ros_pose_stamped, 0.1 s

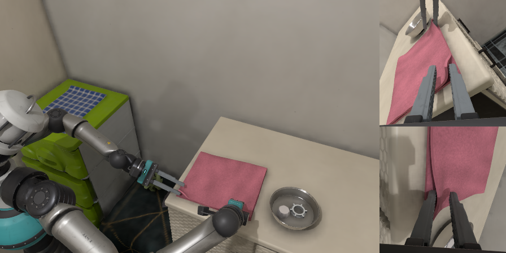R 318 -620 29, 71 4 -71, 70 5 71, 22. L 310 -407 27, 12 -93 -34, -79 12 -61, 20. Camera -253 -767 878, 66 36 -65, 45 -89 -4
right_pose: {position: {x: 0.3179, y: -0.6204, z: 0.0295}, orientation: {x: 0.629, y: 0.676, z: 0.277, w: 0.265}}
right_gripper: {position: 0.0216}
left_pose: {position: {x: 0.3096, y: -0.4067, z: 0.0271}, orientation: {x: 0.393, y: -0.719, z: 0.535, w: 0.206}}
left_gripper: {position: 0.0204}

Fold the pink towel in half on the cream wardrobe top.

right_pose: {position: {x: 0.3043, y: -0.6216, z: 0.0512}, orientation: {x: 0.631, y: 0.676, z: 0.276, w: 0.261}}
right_gripper: {position: 0.0217}
left_pose: {position: {x: 0.3075, y: -0.3873, z: 0.0415}, orientation: {x: 0.398, y: -0.718, z: 0.532, w: 0.207}}
